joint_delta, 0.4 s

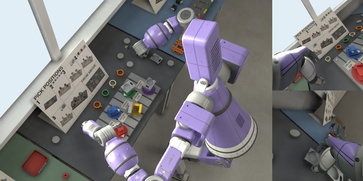R joints 114 35 -112 93 62 -96 145, 528 -235 19, 0 0 -100, 17 -99 0, 44, tips 15 18 124, 23 77 125, 6 77 125, -10 40 60. L joints 115 98 -84 120 82 -55 16, 439 390 183, 1 0 -100, -99 17 -1, 63, tips 15 -8 125, 23 -86 125, 7 -86 125, -10 -40 66. Torso joints 396. Base. Camera 32 742 1623, 22 -40 -89, -85 -52 2

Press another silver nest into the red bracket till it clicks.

R552518509538534466490485t503534490i498482496m500483495r500501497 L501500501500501499500501t500500500i500500500m500499500r500500500
